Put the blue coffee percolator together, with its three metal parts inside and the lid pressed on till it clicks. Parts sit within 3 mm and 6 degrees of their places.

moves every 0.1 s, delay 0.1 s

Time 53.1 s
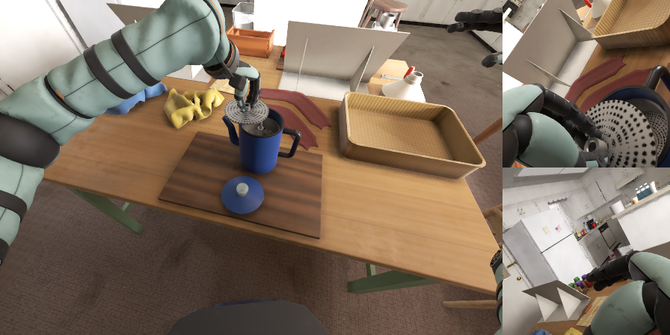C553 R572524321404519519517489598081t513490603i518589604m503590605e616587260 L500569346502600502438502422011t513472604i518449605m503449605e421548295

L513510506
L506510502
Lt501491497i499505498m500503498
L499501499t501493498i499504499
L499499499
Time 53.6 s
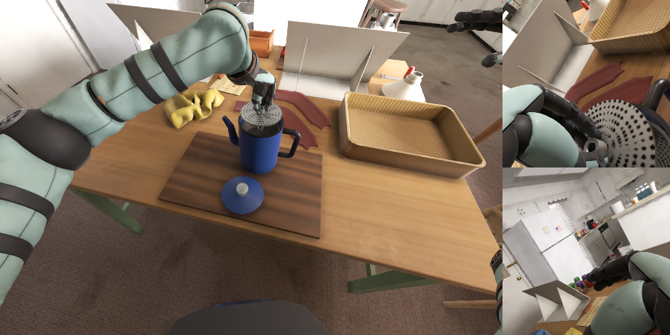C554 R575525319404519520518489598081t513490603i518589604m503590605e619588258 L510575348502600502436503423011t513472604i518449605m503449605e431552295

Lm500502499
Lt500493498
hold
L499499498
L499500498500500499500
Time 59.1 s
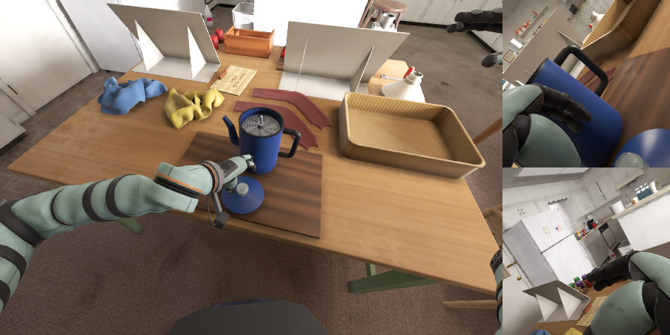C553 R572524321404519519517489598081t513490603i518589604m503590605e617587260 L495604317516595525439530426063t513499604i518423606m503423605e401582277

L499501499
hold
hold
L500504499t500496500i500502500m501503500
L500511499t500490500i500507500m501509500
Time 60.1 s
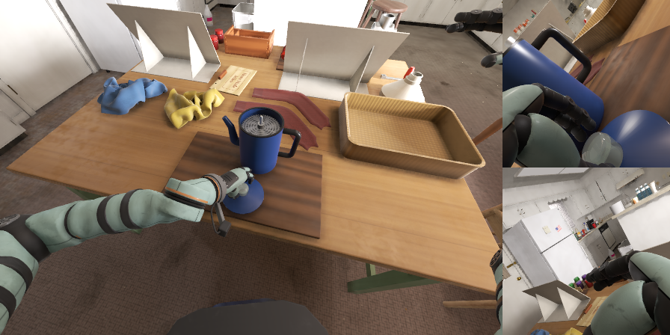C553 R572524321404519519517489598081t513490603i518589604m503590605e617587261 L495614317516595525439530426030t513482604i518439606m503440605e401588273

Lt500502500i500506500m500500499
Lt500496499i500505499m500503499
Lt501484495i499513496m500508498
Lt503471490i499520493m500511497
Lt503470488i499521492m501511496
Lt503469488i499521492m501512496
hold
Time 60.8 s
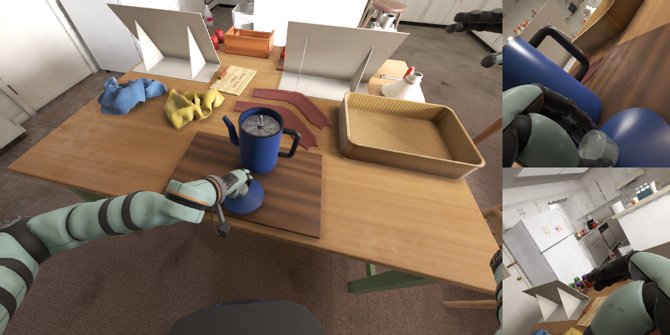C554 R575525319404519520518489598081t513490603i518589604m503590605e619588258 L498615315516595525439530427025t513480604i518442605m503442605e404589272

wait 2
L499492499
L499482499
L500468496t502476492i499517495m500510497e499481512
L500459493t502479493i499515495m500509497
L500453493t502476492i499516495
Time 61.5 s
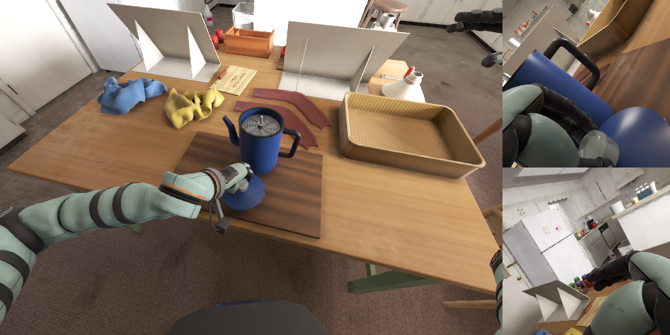C553 R572524321404519519517489598081t513490603i518589604m503590605e617587260 L495603315516595525439530427025t513480604i518442605m503442605e401581277

L500450495t502474490i499518494m501510496
L500448497t502471489i500520493m501511496
L499448499
L500448503t502470488
L503451509
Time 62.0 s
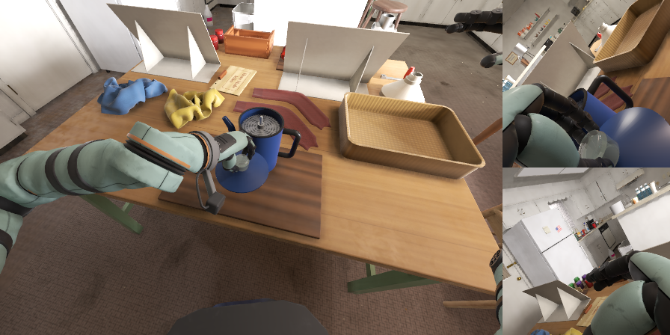C553 R572524321404519519517489598081t513490603i518589604m503590605e616587260 L495578315516595525439530426025t513480604i519443605m503442605e402567284

L507460520t503471489
L509470530t504472489
L512483539t504472490i497518494
L513493544t504473490
L513500543i497517494
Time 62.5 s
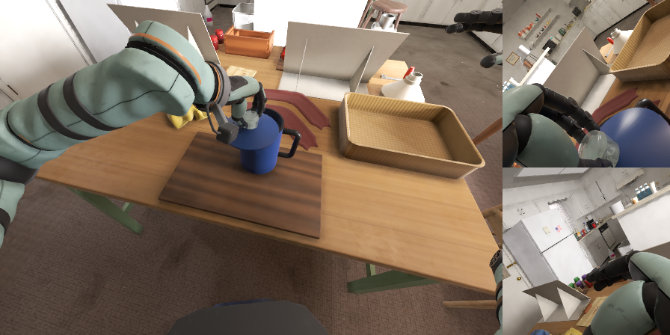C553 R575526319404519520518489598081t513490603i518589604m503590605e619588258 L505563331516596524438529427025t512480604i518443605m503442605e415555291

L512503539501499499500t504474490m501510496
L509506532t504474491
L507509524
L504510515
L501510507t502473490
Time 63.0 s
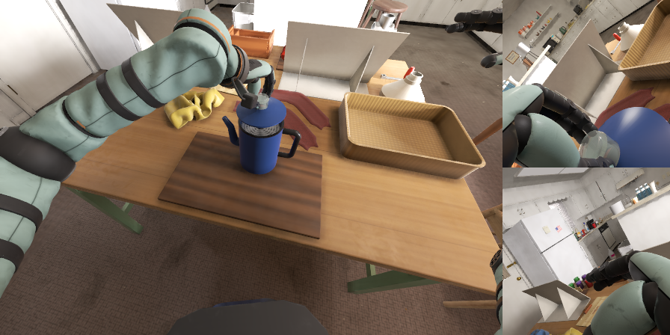C554 R575525319404519520518489598081t513490603i518589604m503590605e619588258 L510567347516596524439529426025t514481604i517443605m504443605e424557293

hold
L499501499
L499499499t501472490i500518494
hold
L499499499
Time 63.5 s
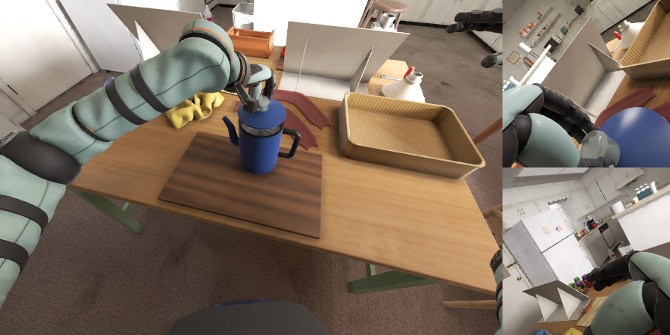C554 R575525319404519520518489598081t513490603i518589604m503590605e619588258 L510569348516595525439530426025t514480604i517443605m504443605e424559293

L499501499500500501500
L500504499
L500505499500500501500
L500505499500500501500
L499504499500500501500
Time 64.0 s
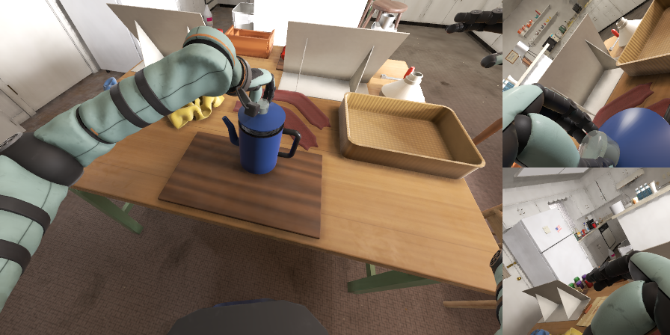C554 R575525319404519520518489598081t513490603i518589604m503590605e619588258 L511572348515596525439529426025t514480604i518443605m504443605e424560293

L499503499
L499503498
L499504498
L499504499
L499503499
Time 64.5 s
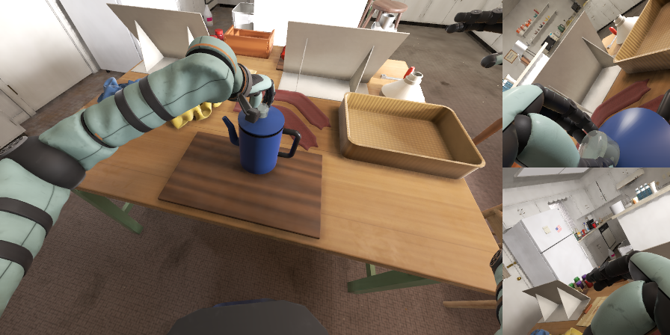C554 R575525319404519520518489598081t513490603i518589604m503590605e619588258 L511575348514596525438528426025t514480604i518443605m504443605e424562293

L499503499
L499504499
L499506499
L499507499
L499509500t501471489i499520493m500511497
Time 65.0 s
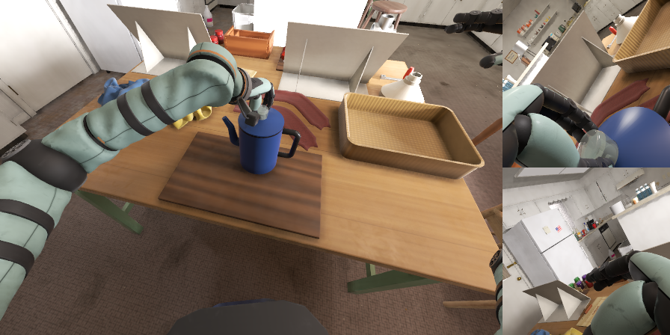C553 R575526319404519520518489598081t513490603i518589604m503590605e619588258 L511576349515596525439529427025t513480604i518442605m504442605e424563293

L499510500t501470488i499521492m500512496
Lt503470488i499522492
hold
hold
L499505501t501484496i501512497m501506498
L499502501t499500500i501500500m500501500
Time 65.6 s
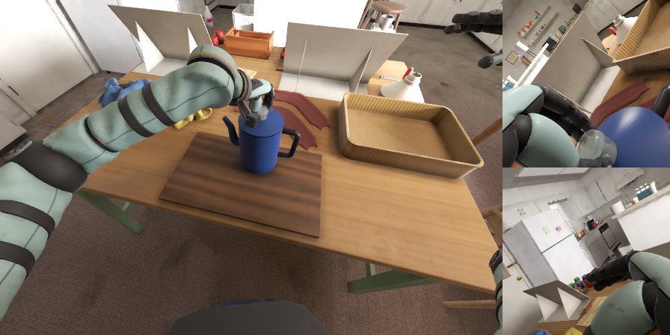C553 R575526320404519520518489598081t513490603i518589604m503590605e619588259 L511577349515596526438529427025t513479604i516442605m503441605e424563293

L499500501t500501500i500499500m500499500
L499499500t500501500i499498500m500498500
Lt500501500i499498500m500497500
L499497499t499501500i500497500m500497500
L499489499t499508500i500492500m500492501
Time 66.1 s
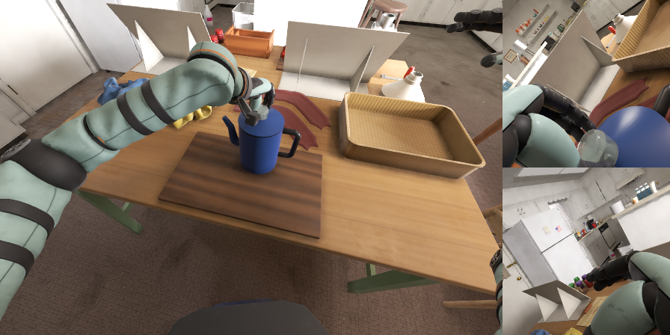C554 R575525319404519520518489598081t513490603i518589604m503590605e619588258 L511576348514596525438528426032t513483604i516439605m503439605e424562293

L499480498t499515500i501487500m500487501
L497471494t500518499i501487500m501487500
L494463489t500510500i501492500
L489464480t501503500
L486468472t500498500m500499500
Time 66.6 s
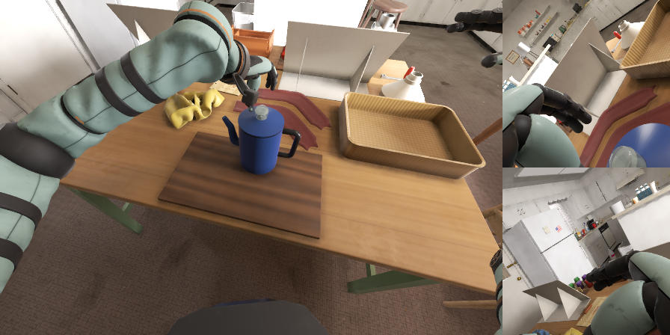C554 R575525319404519520518489598081t513490603i518589604m503590605e619588258 L508561344514596525439528426062t512499604i518425606m504424605e422553293

L486474473
L488480477
L491486483
L494491488
L497495493
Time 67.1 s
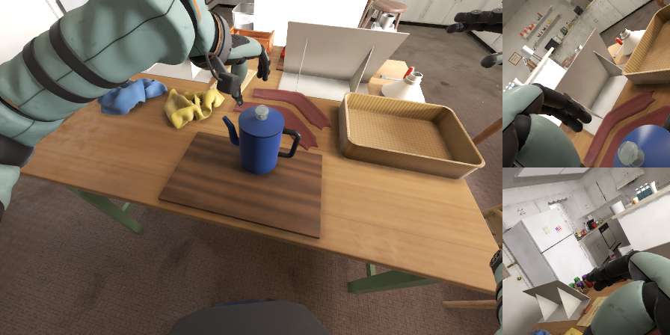C553 R572524321404519519517489598081t513490603i518589604m503590605e616587261 L499551335514596525439529426060t512497604i518425606m503424605e412545292

L498497497
hold
hold
hold
hold
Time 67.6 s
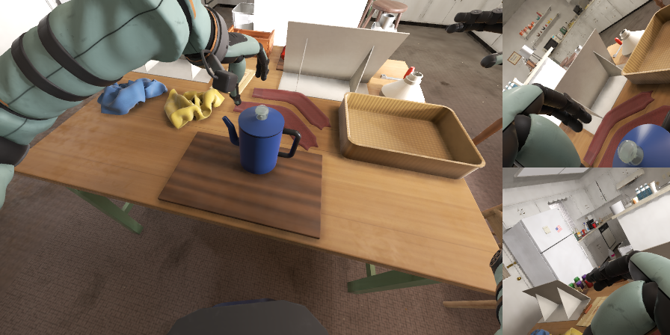C553 R572524321404519519517489598081t513490603i518589604m503590605e616587260 L499550335514596525439528426060t512497604i518425606m503424605e412545292

hold
hold
hold
hold
hold
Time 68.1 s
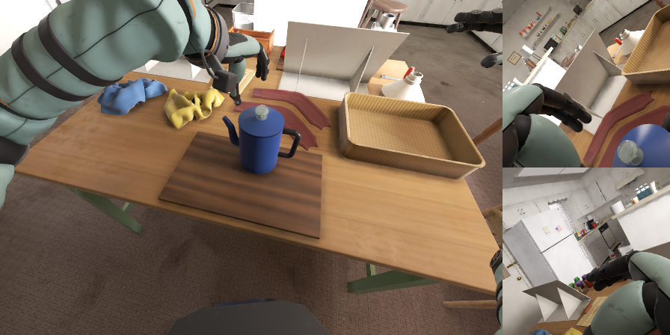C554 R575525319404519520518489598081t513490603i518589604m503590605e619588258 L502551333514596525438528426060t512497604i518425606m503424605e415546291

done
